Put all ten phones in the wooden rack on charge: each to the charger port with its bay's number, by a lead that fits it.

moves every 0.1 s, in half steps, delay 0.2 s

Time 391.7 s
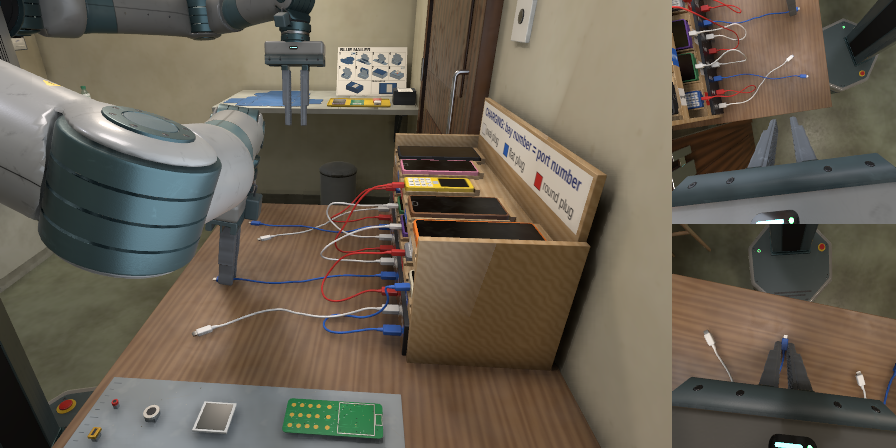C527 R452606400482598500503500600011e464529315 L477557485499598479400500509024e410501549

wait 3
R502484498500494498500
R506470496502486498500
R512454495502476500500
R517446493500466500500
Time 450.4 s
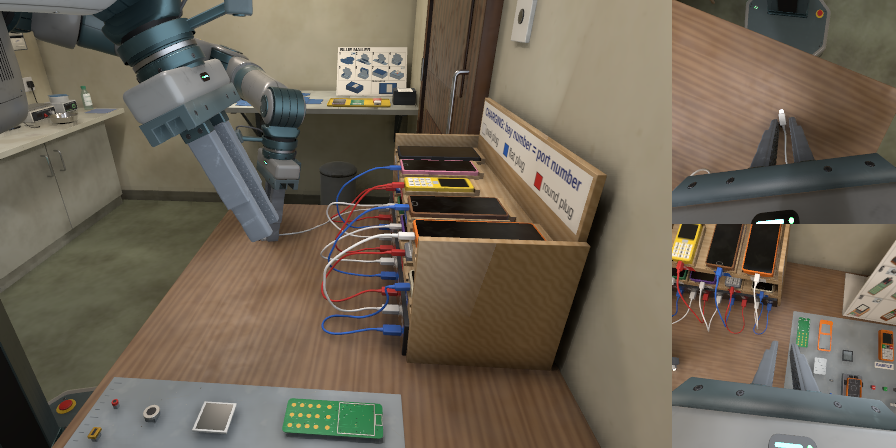C527 R481554348541591497492500400023e439491267 L465606439485599493458500591011e431530516

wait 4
L502484500498494498500
L506468502498488498500
L514450503498476498500
L517440507498466500500
L521436512500458500500
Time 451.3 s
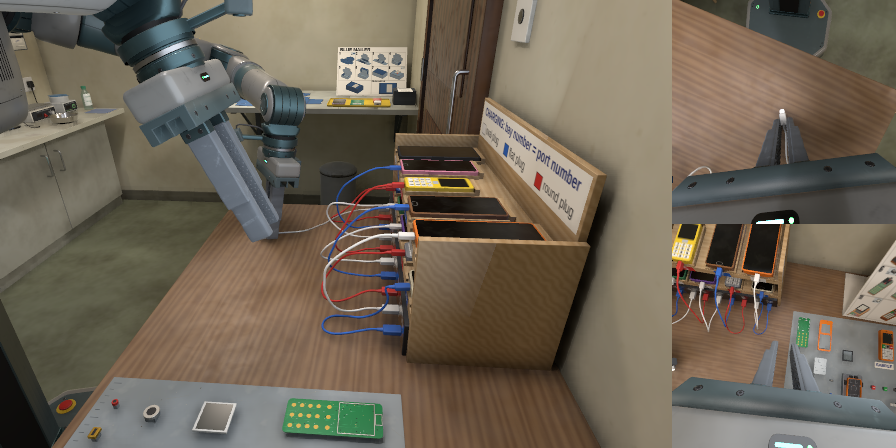C527 R481554348541591497492500400023e439491267 L465605439485599492456501590011e431529517

L523434516500454502500
L525436520500452500500
L526438522500452500500
L528442522500450500500
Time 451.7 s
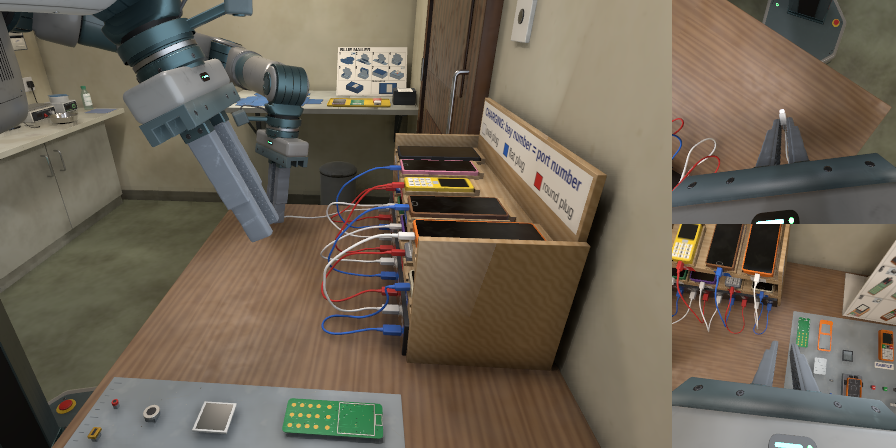C527 R481554348541591497492500400023e439491267 L468595440488599489439501579011e431525519

L528444524500450500500
L530446524500450500500
L528450524500450500500
L530452524500450500500
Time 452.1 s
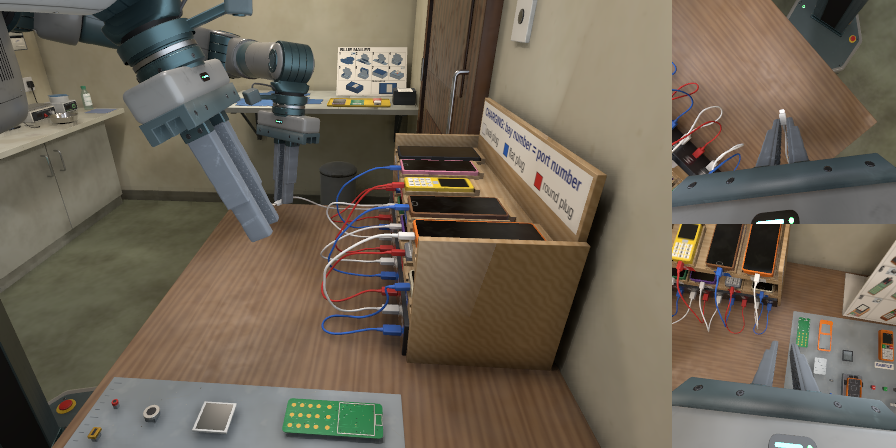C527 R481554348541591497492500400023e439491267 L473586444491599486420501560011e430521522

L534452525500450500500
L536450525500450500500
L538450525500452500500
L538452525500450500500e504470506
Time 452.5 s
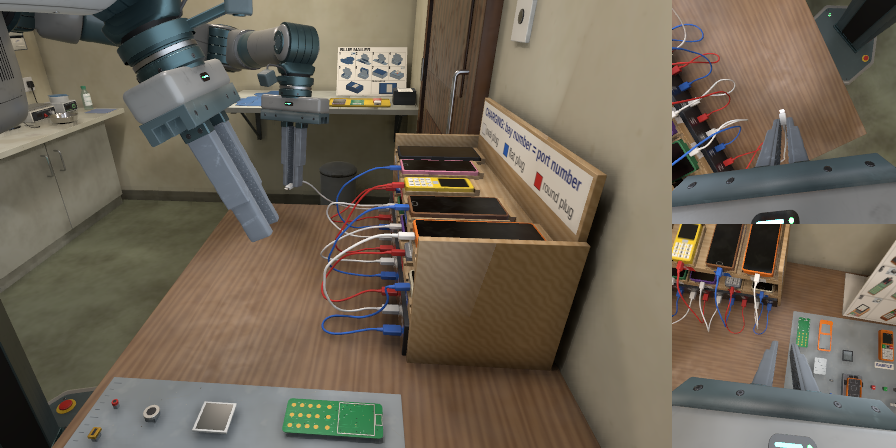C527 R481554348541591497492500400023e439491267 L478579447494599484407501537011e430518525

L538454525500450500500
L538456525500450498500
L538460525500450498500
L540466525500450498500
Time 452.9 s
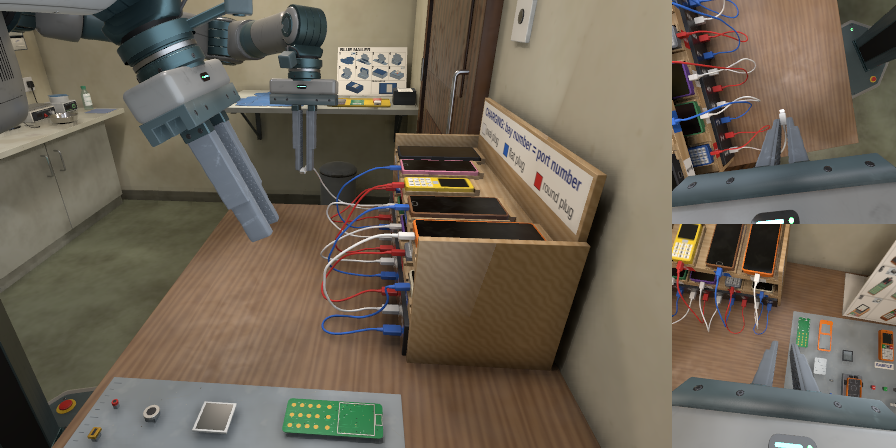C527 R481554348541591497492500400023e439491267 L484572451499599483401500511011e430514526

L543474521500450500500
L543482517500452500500
L541490511500450500500
L539494509500450498500
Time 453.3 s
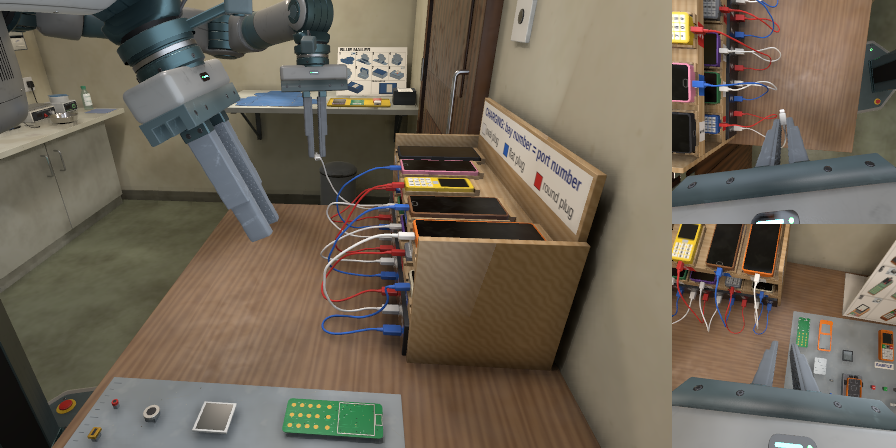C527 R481554348541591497492500400023e439491267 L491566454504599484401501484011e430511527

L538496505500450498500
L538498505500450498500
L538498507500450498500
L536500507500450500500
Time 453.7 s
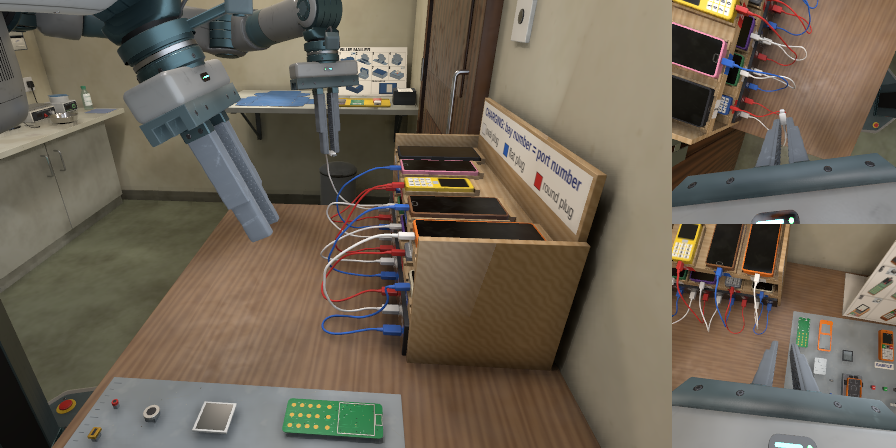C527 R481554348541591497492500400023e439491267 L498565456508599485409501458011e432510525

L536500505500450500500
L534500503500452500500
L536500503500450498500e518494475
L536500503500450498500
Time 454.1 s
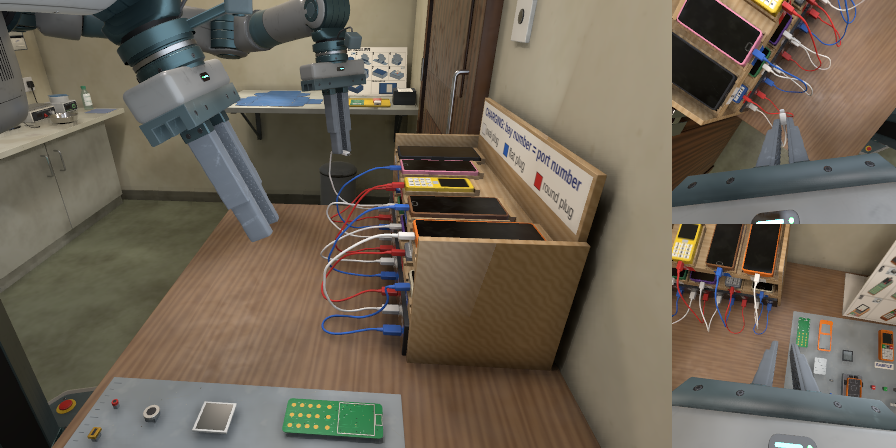C527 R481554348541591497492500400023e439491267 L504565456511599488424501435011e434511522

L536500503500450498500
L536500505500450498500
L537500509500450500500
L537500511500450500500
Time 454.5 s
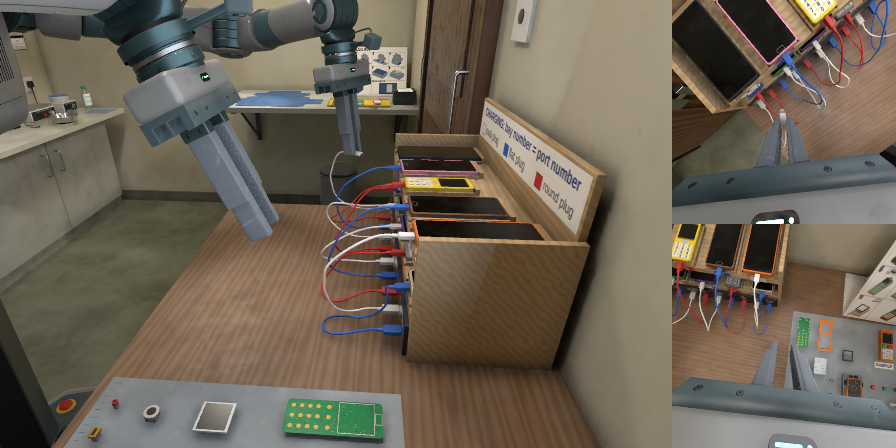C527 R481554348541591497492500400023e439491267 L510566456514599491443501418011e436510518

L539500511500452500500
L537500509498454498500
L536498507498458498500
L530498506498464498500
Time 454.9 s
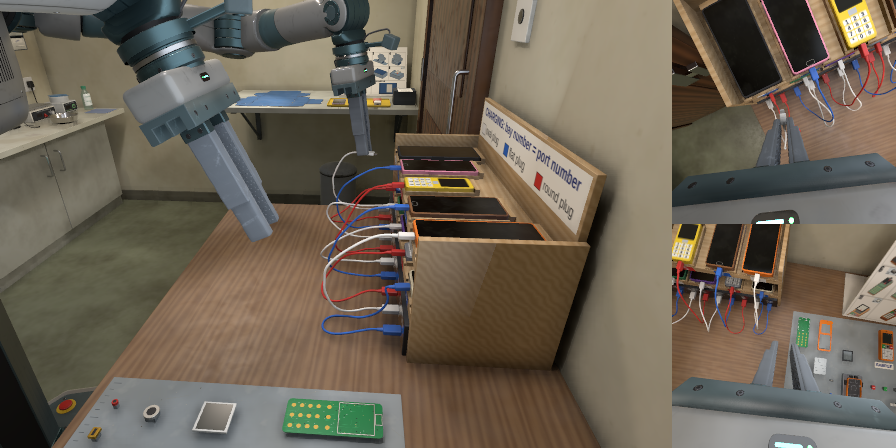C527 R481554348541591497492500400023e439491267 L516566458516599495467501405011e439510514

L524498506500472500500
L520500505
L516500503
L514500503
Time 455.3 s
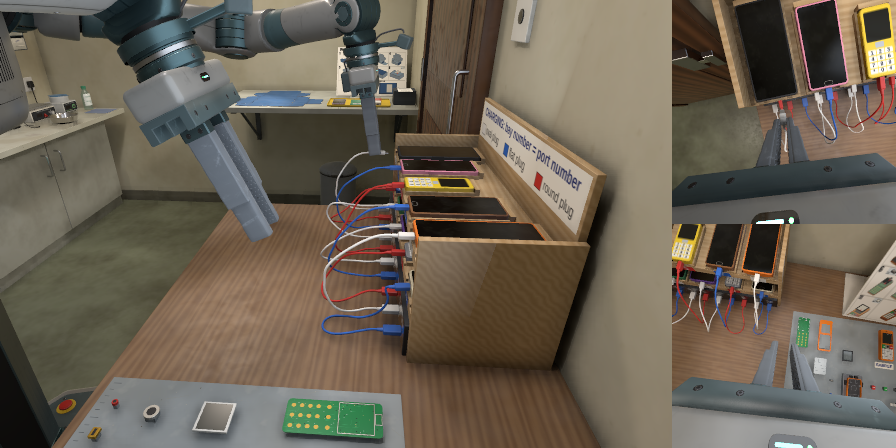C527 R481554348541591497492500400023e439491267 L522566458517599498488500401011e441510510

L510500501
hold
hold
hold
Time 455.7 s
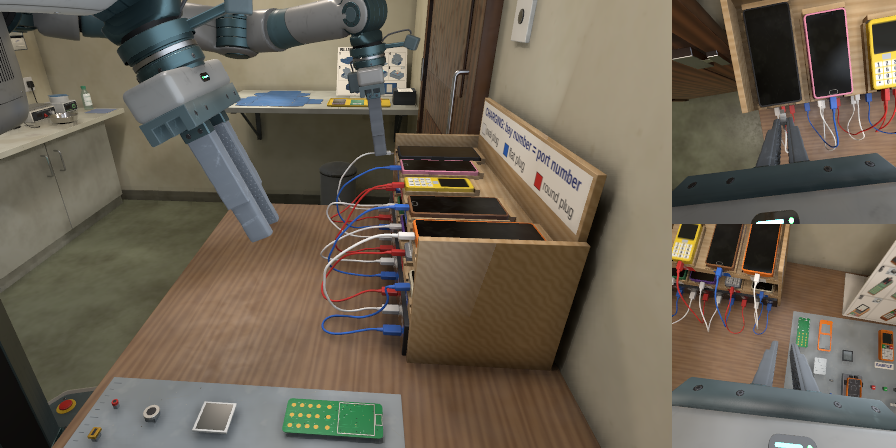C527 R481554348541591497492500400023e439491267 L524566459517599499491500400011e442509507

hold
L500498502
hold
L504498502
L504498502
L504496500
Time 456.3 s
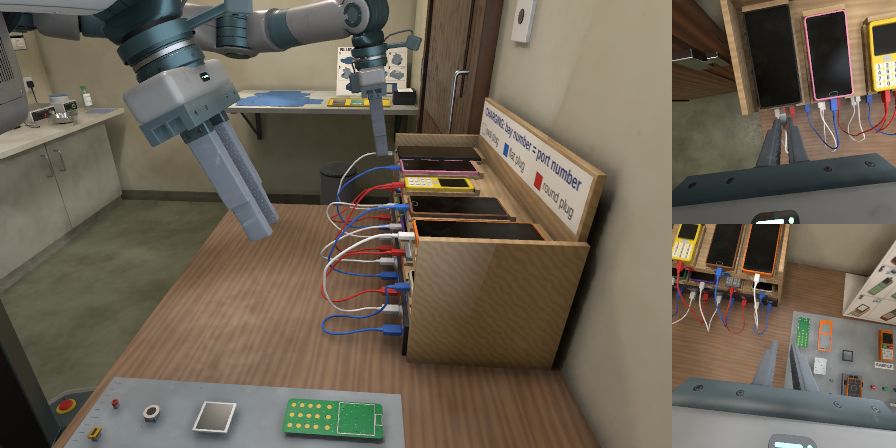C527 R481554348541591497492500400023e439491267 L525567459517599499491501400011e442509506

L502496500
L502496500
L502498502
L502498502
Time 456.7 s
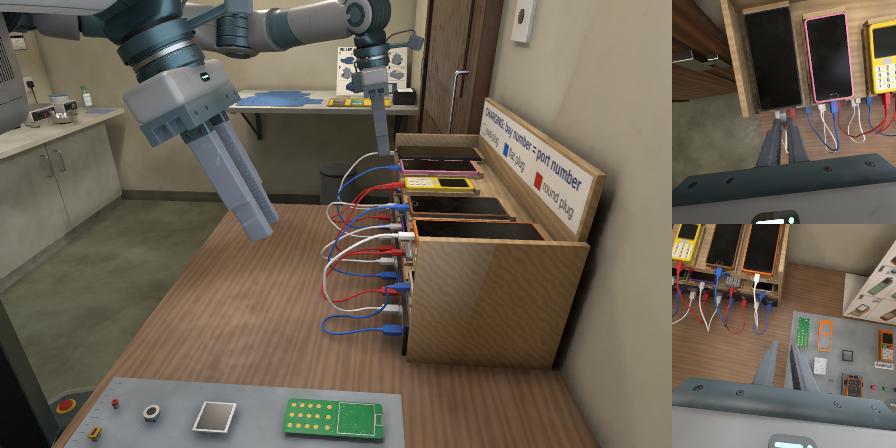C527 R481554348541591497492500400023e439491267 L526566459517599499491500400011e443509506

L502498502
hold
L502496500
hold
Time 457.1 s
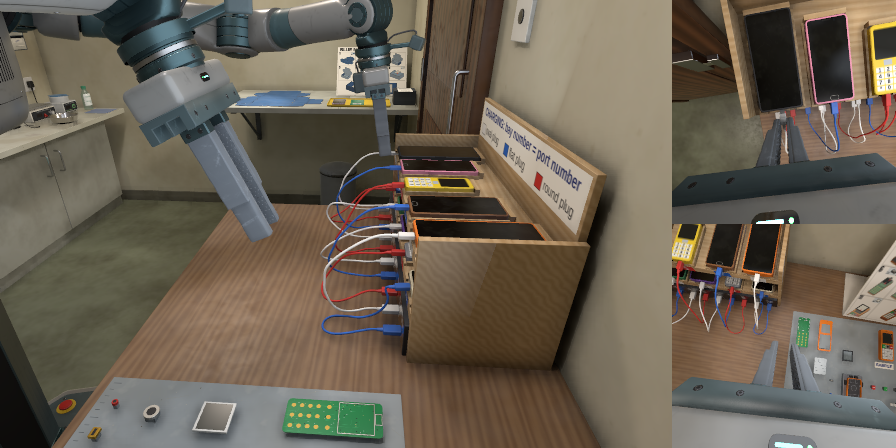C527 R481554348541591497492500400023e439491267 L527567459516599499491500400011e443509505

L502496500
L504498500
L504498502
L506498502
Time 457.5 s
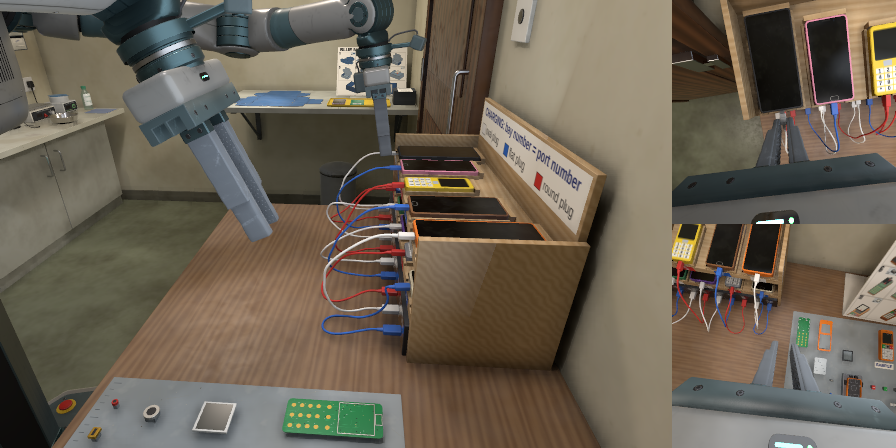C527 R481554348541591497492500400023e439491267 L527567459516599499491501400011e443509504

hold
L506498502
hold
L506498500
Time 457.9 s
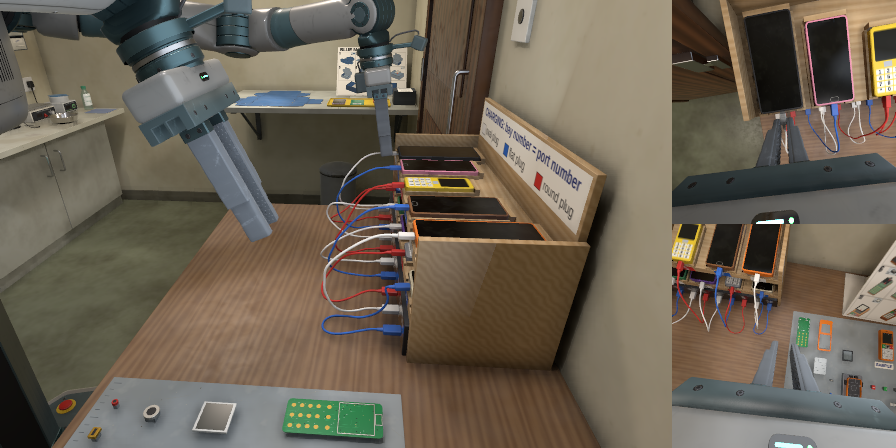C527 R481554348541591497492500400023e439491267 L527567459516599499491500400011e444508504

L508496501
hold
L506496500
L506496500
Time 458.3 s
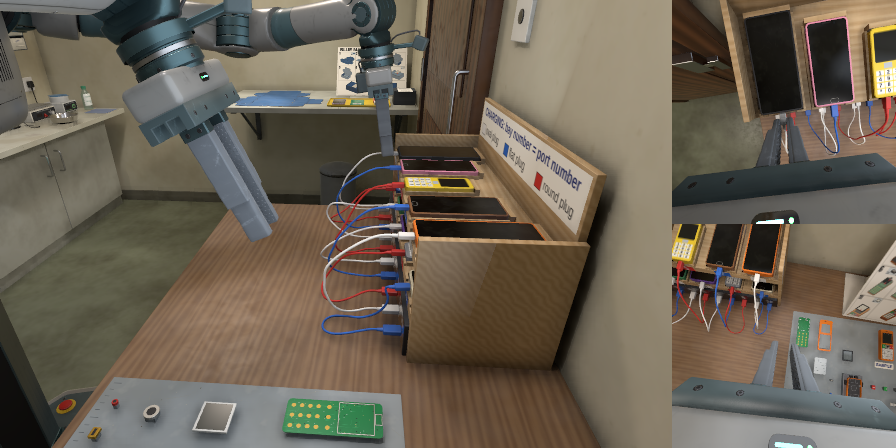C527 R481554348541591497492500400023e439491267 L528567459516599499491500400011e444508503

hold
L508496501
L510498501
hold
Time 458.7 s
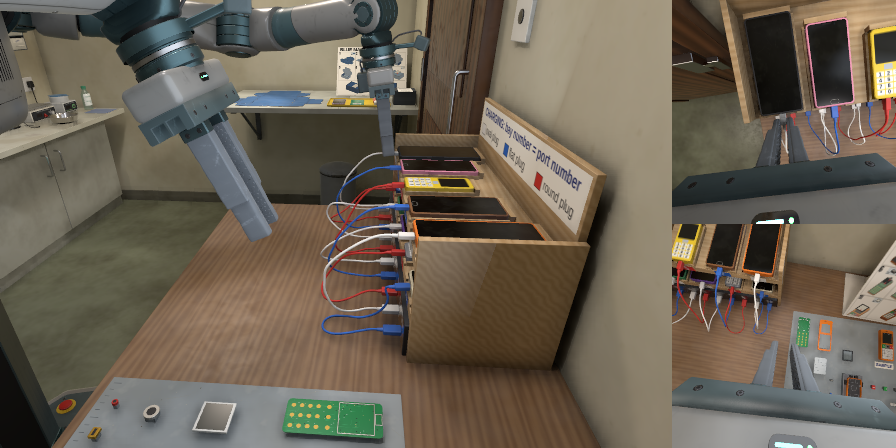C527 R481554348541591497492500400023e439491267 L528567458515599499491500400011e444508502

L498498502500500498500
L500498502
hold
hold
